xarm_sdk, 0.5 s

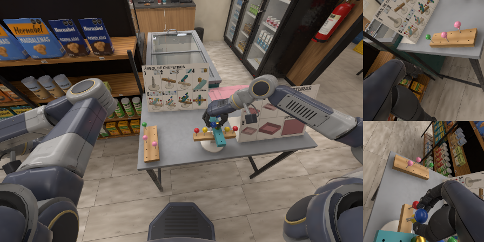R 447 -138 1057, 2 -3 -100, 23 97 -3, 23, tips 15 26 125, 23 64 126, 7 64 126, -10 41 63, -22 40 57. L 335 438 1021, -1 0 -100, -84 55 1, 96, tips 15 12 123, 21 -106 124, 4 -106 125, -13 -107 122, -28 -104 102. Base. Head 0 52. Camera 109 0 1517, 61 0 -79, 0 -100 0
right.set_servo_cartesian([447.5, -138.0, 1057.1, -178.5, 1.2, 166.7])
right.set_gripper_position(200)
right.move_thumb(15.1, 26.5, 124.6)
right.move_index(23.4, 63.9, 126.2)
right.move_middle(6.7, 64.2, 125.8)
right.move_ring(-9.9, 40.6, 62.7)
right.move_little(-21.5, 39.6, 57.1)
left.set_servo_cartesian([335.0, 437.6, 1021.1, 179.7, -0.2, -123.4])
left.set_gripper_position(850)
left.move_thumb(15.1, 12.0, 123.1)
left.move_index(21.1, -105.7, 124.2)
left.move_middle(4.0, -106.2, 125.3)
left.move_ring(-12.6, -106.9, 121.5)
left.move_little(-28.2, -104.4, 102.2)
base.move(0.0, 0.0, 0.0)
head.move(0.0, 52.0)

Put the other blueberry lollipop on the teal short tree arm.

right.set_servo_cartesian([450.8, -186.4, 1059.2, -177.9, 1.0, 170.2])
right.set_gripper_position(71)
right.move_thumb(15.2, 30.0, 124.1)
right.move_index(23.1, 62.2, 125.8)
right.move_middle(6.6, 62.9, 125.8)
right.move_ring(-9.9, 40.7, 62.4)
right.move_little(-21.1, 39.7, 57.6)
left.set_servo_cartesian([335.1, 437.3, 1021.3, 179.7, -0.2, -123.4])
left.move_thumb(15.0, 12.0, 123.1)
base.move(-0.1, -0.2, 0.0)
